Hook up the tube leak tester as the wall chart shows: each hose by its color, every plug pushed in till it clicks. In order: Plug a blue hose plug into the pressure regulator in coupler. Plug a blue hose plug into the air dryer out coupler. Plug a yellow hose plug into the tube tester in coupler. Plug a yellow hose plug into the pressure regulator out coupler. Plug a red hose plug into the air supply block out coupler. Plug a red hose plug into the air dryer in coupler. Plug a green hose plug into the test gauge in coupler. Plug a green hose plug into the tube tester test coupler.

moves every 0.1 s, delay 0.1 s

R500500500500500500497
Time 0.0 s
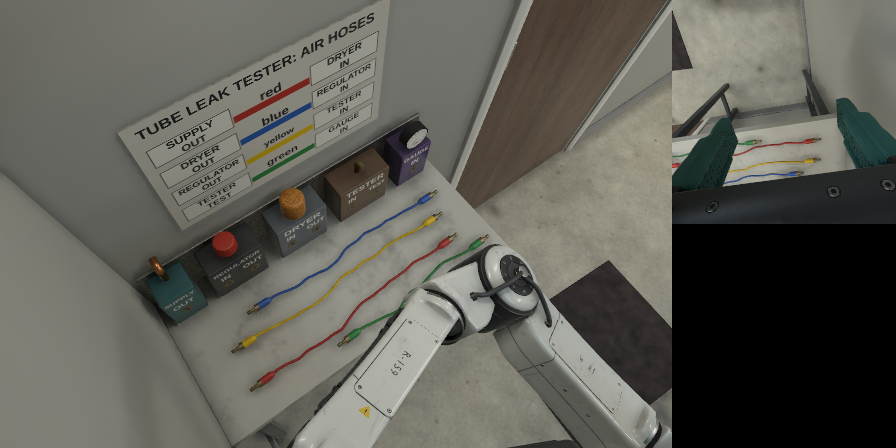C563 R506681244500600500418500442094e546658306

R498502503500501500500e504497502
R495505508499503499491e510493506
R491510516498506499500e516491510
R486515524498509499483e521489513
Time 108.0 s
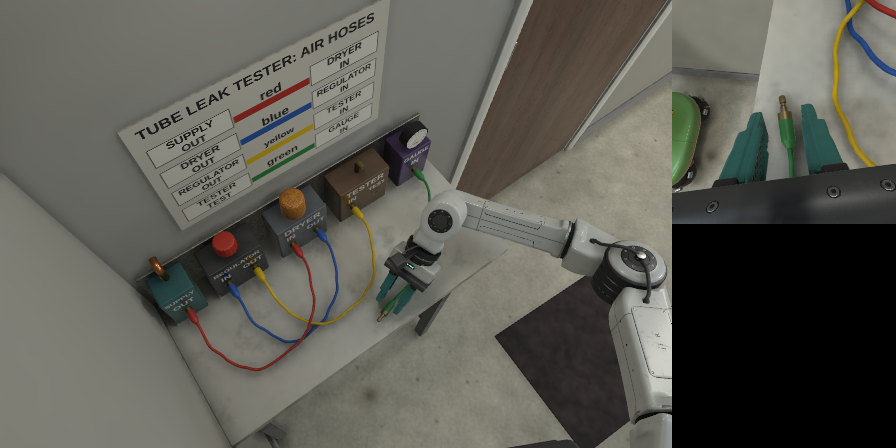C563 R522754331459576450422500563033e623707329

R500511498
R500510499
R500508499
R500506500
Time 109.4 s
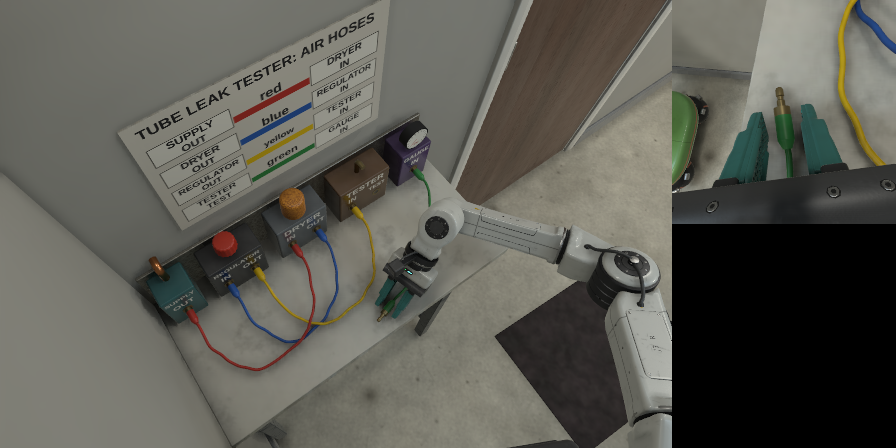C563 R522761330459576450422500563029e622711328

hold
hold
hold
R501493502500502500500
R502485505500505500500
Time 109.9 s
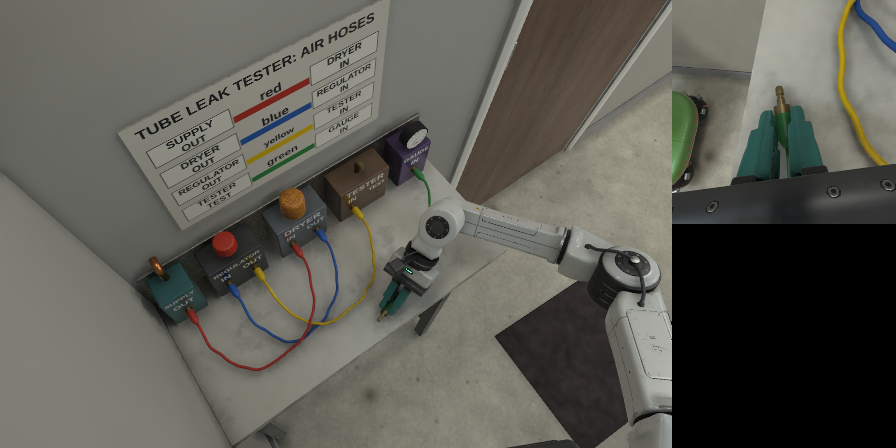C563 R522761331459576450422500563015e622711328

R503478510500509500500
R504476515500513500500
R505478519500516500500
R506483520500517500500e519487498
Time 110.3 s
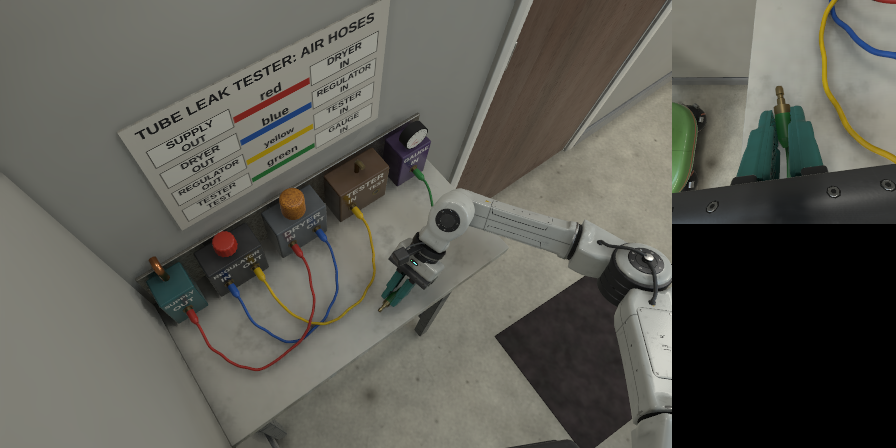C563 R523753335453576455431500572015e627707329

R506488521500518500500
R506490521500518500500
R506493521500517501500
R506494522500517500500
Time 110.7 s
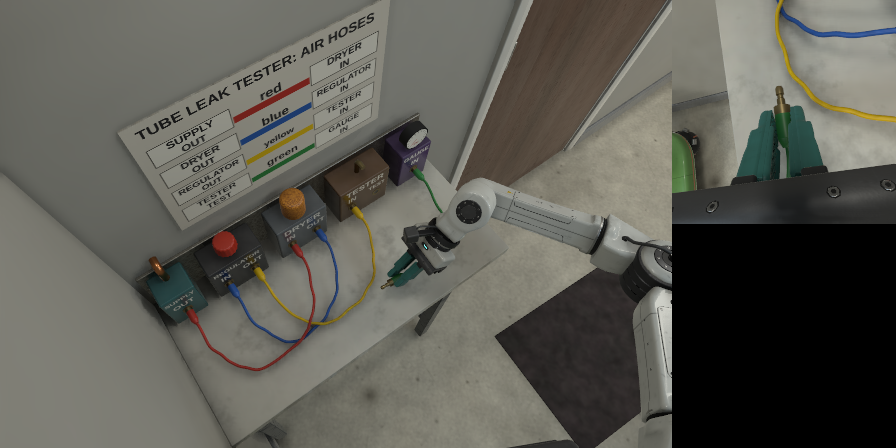C563 R526747343444576469451500587015e634702328

R506496521501518500500
R505497520501518500500
R504498519500518500500
R504498519500518500500
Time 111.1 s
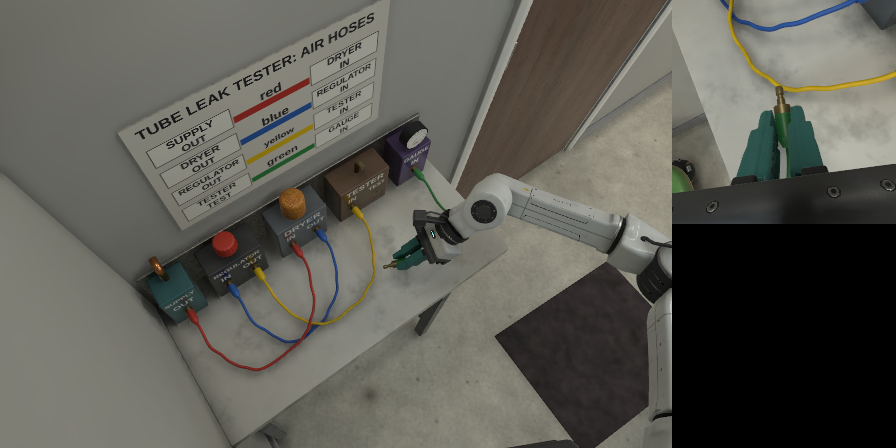C563 R528745352437576485475499597015e640699326

R504499519500517500500
R502500518500517500500
R501501518500518500500
R501502518501518500500
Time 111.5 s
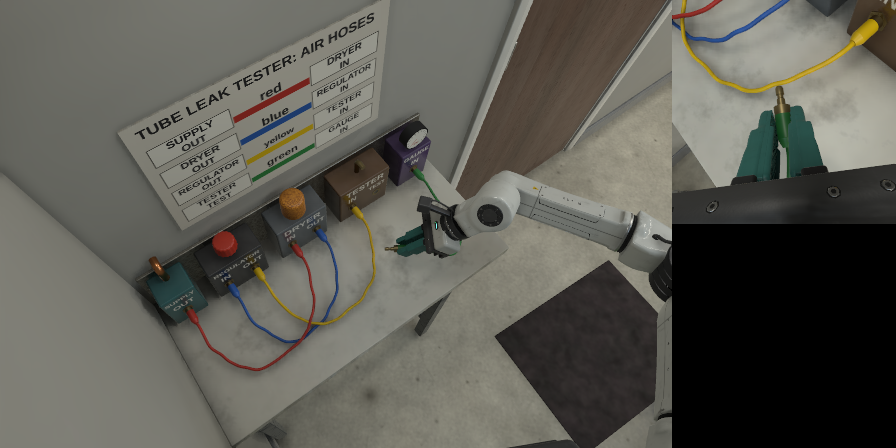C563 R529745360435576501501500600015e642695326

R500502518501517500500
R499501517500517500500
R499502517500518500500
R499504516500518500500
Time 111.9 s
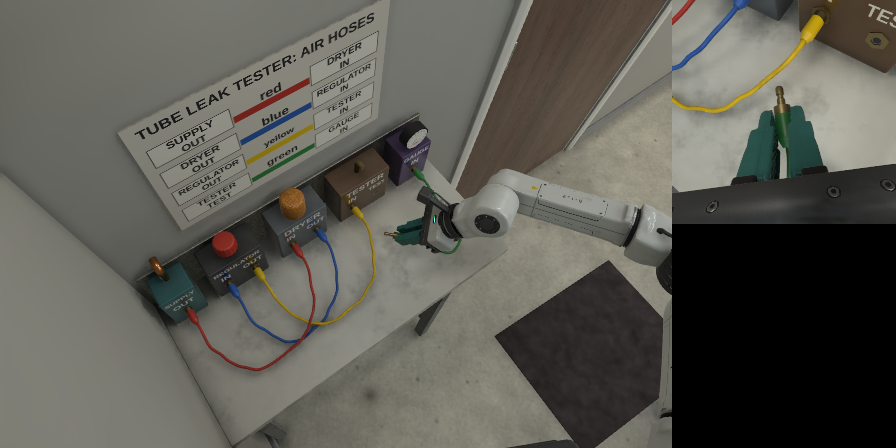C563 R529746368438576517527500596015e642689326

R498504516500518500500
R497504516500518500500
R496503517500518499500
R497503517500518499500
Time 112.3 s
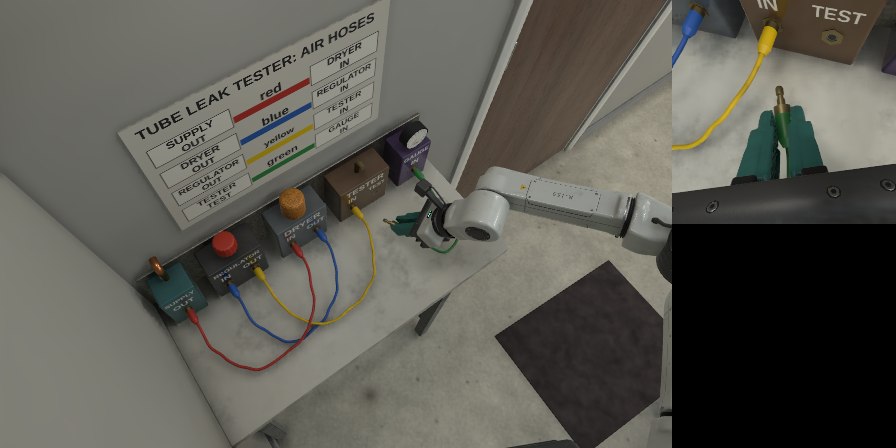C563 R528748375444576533551500586015e636680329

R497504518500518500500
R496504518501517500500
R495502518500516500500e475493505
R494500517500515500500e477495504
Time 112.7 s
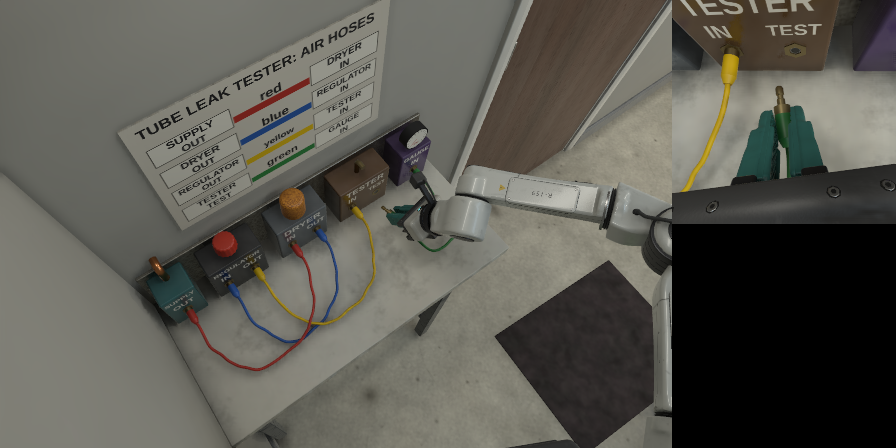C563 R527750383455576546571500571015e627675331

R494500515500511500500
R494501510500507500500
R497500505
hold
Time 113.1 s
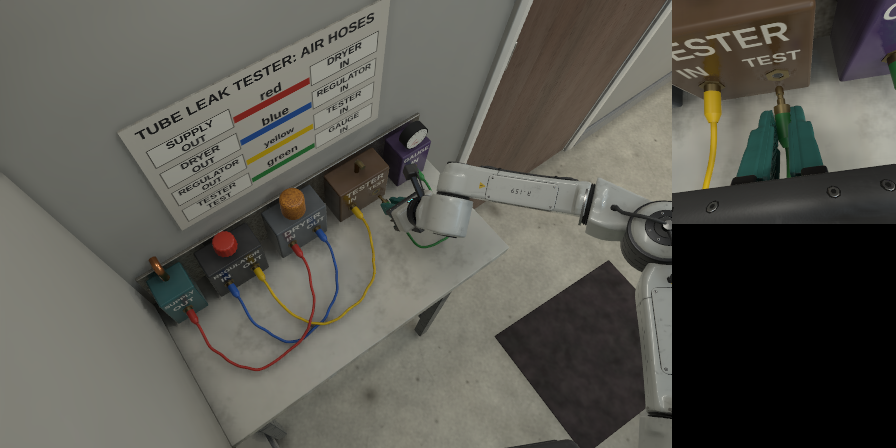C563 R524750389463576553582500558015e619675332

R500499500
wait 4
R500500500
R500500501
R500500502
R499499503
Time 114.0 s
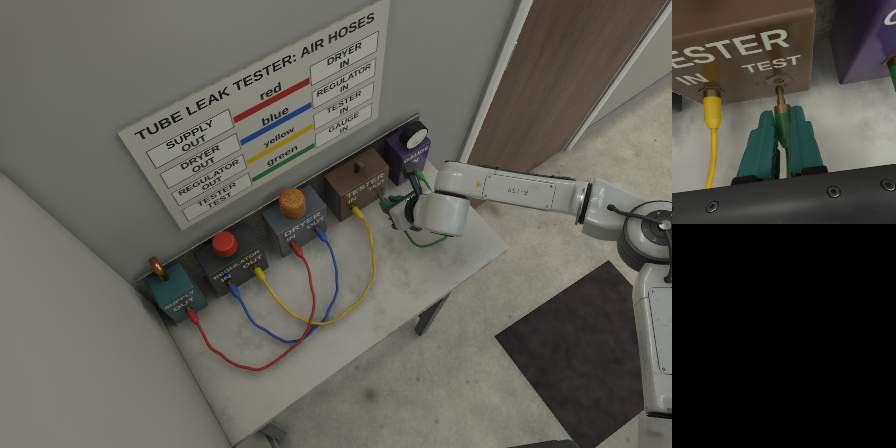C563 R524750390463576553582500557015e618675332

R498499503
R498500503
R498500503
R498500503
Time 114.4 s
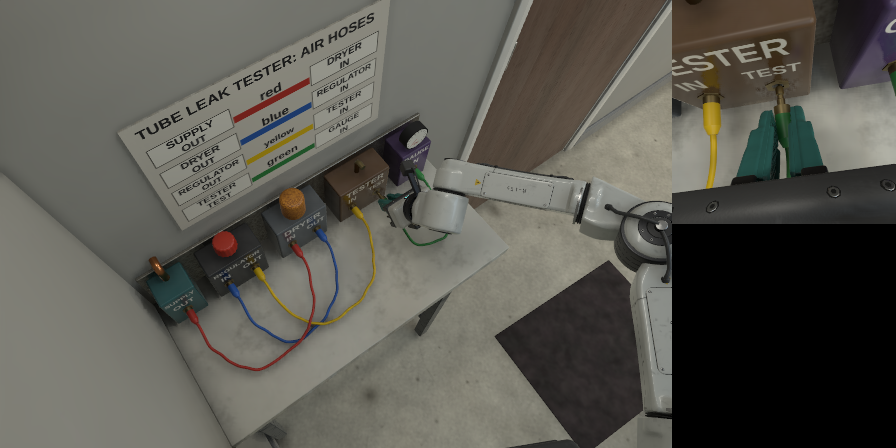C563 R523750391463576553582500557015e617676332

R497499503
R497499503
R498500503
R498500503
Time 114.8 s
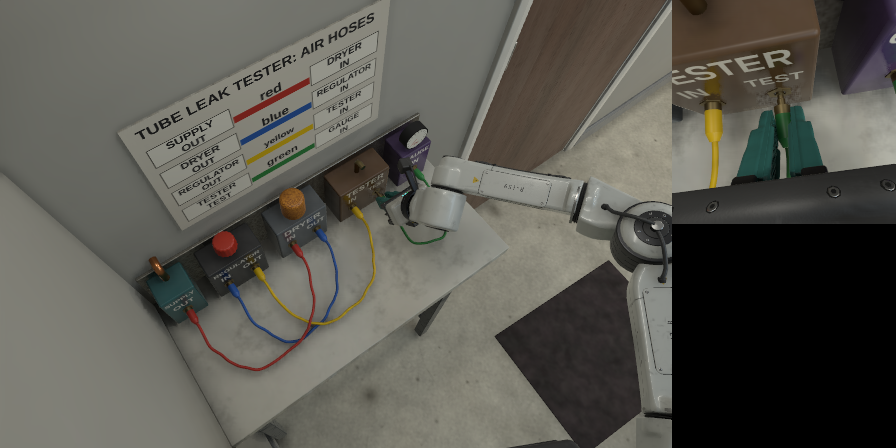C563 R522750392463576553582500558014e616676333

R498500503
R498501504
R497501504
R498501504
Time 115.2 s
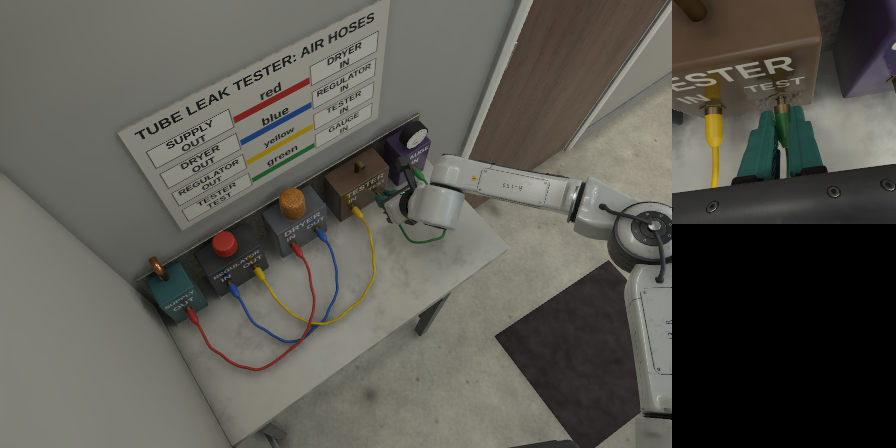C563 R521750393463576553582500558014e615677333

R498501503
R498500503
R497500504
R497500505
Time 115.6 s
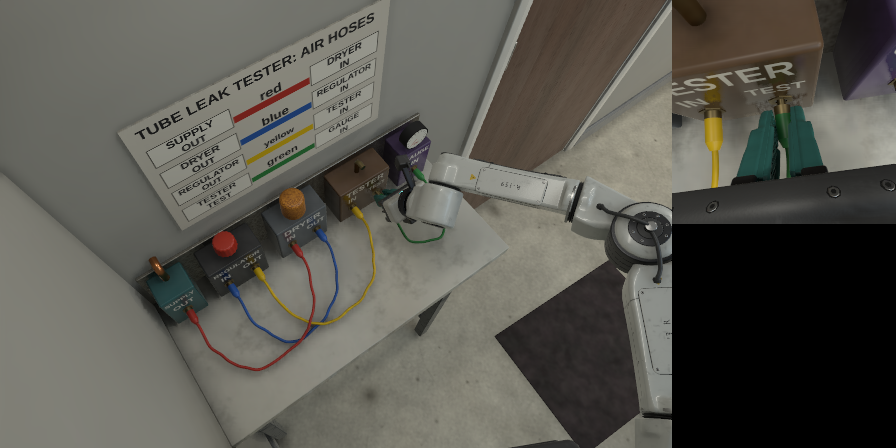C563 R521750394463577552582500557014e614677333

R497500505501500500500
R497500505
R496501506
R496501507
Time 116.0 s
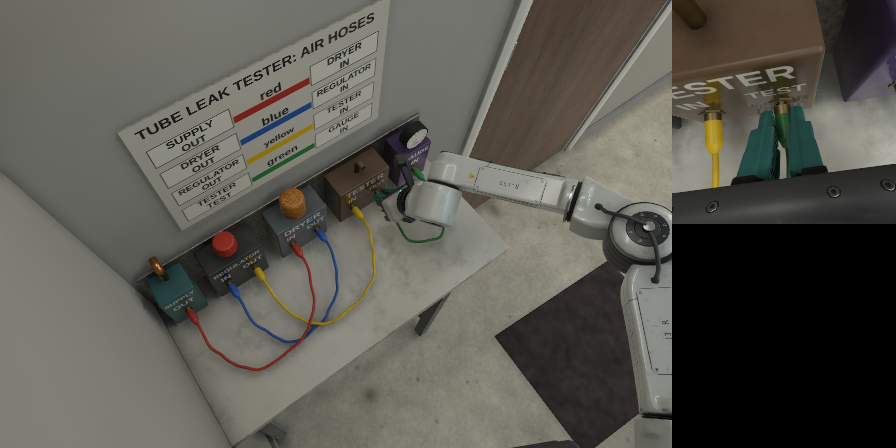C563 R521750394464577552582500557014e614677333

R496501506
hold
R497500505
hold
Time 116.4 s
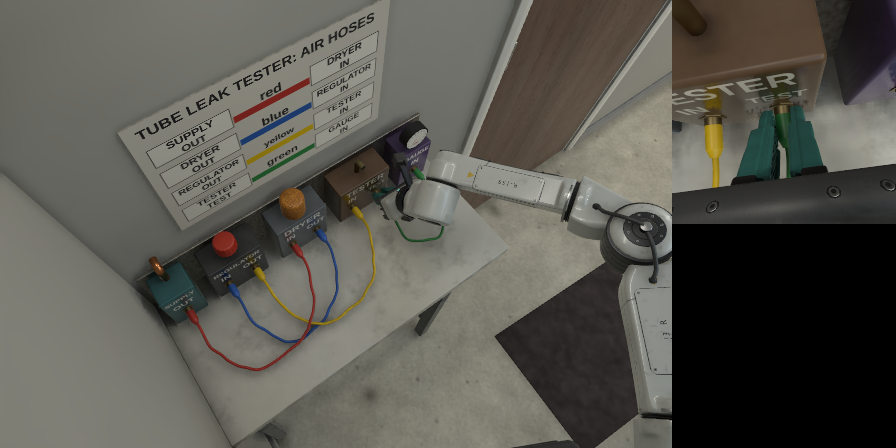C563 R520750395464577552582500557014e613678333

hold
R498500503
R500500501
R501500500
R501500499
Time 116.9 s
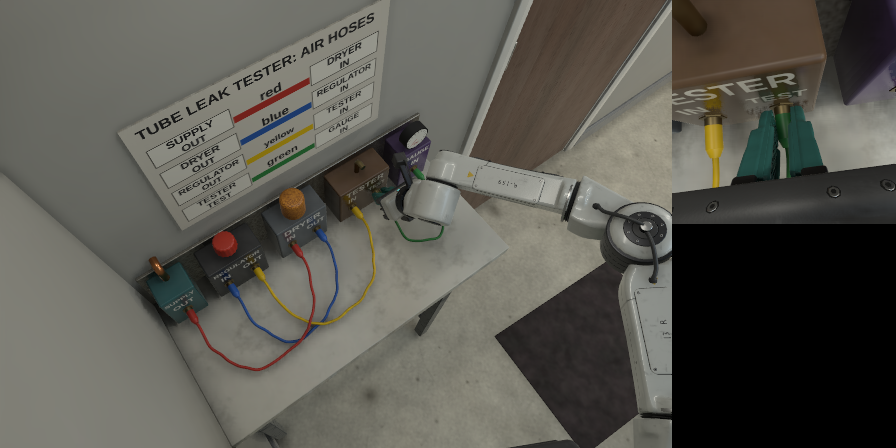C563 R520750395464577553582500557014e613678333

R502499498
R502499497
hold
hold
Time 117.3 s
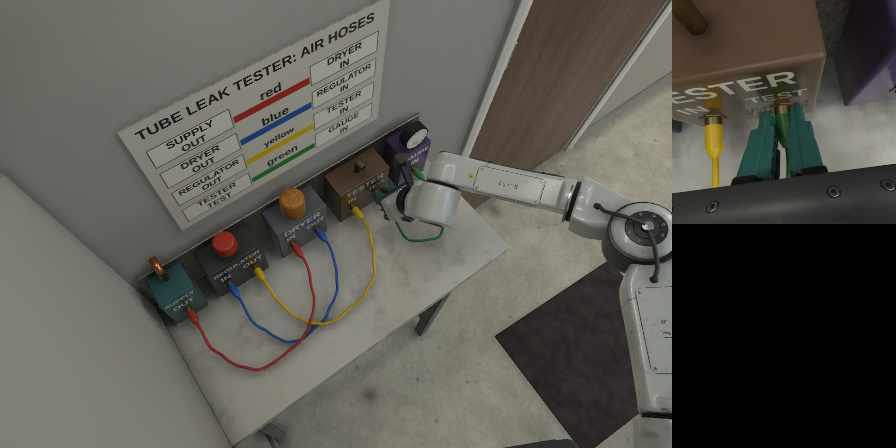C563 R520750395463576553582500557014e614678333

R501500498
R500500499499500500519
R500500500
hold
hold
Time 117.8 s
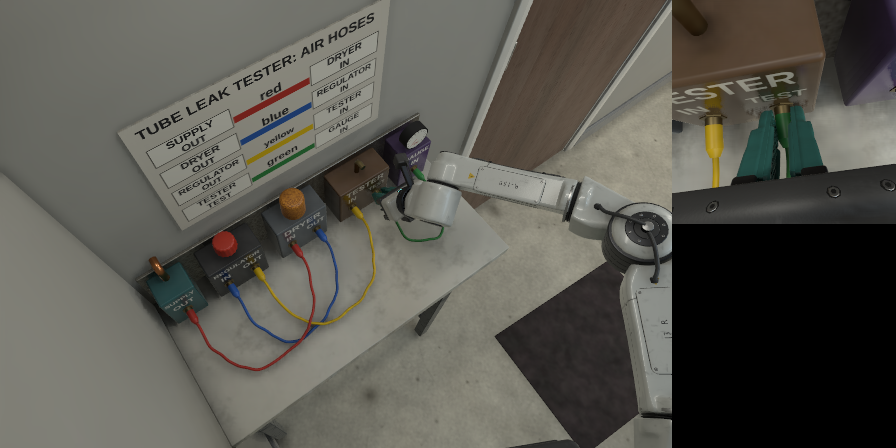C563 R520750395463576553582500557014e614678333

hold
hold
hold
hold
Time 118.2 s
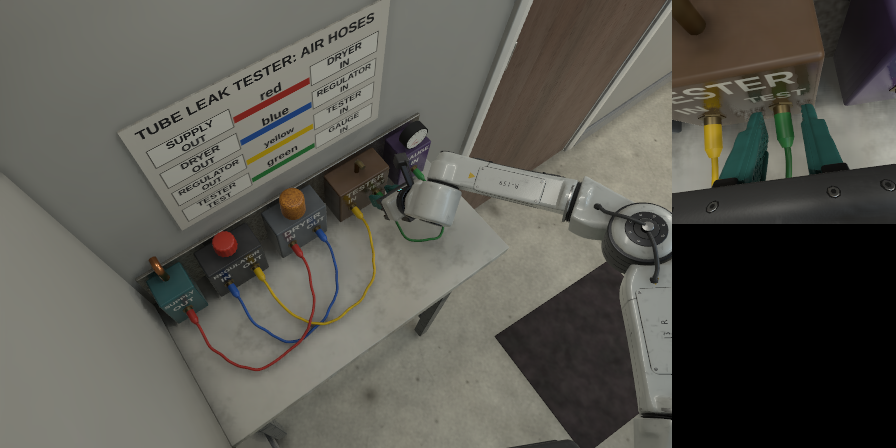C563 R520750395463576553582500557033e614678333

R502494496500500500505
R506488493500500500515
R510479488
R513474483500501500526
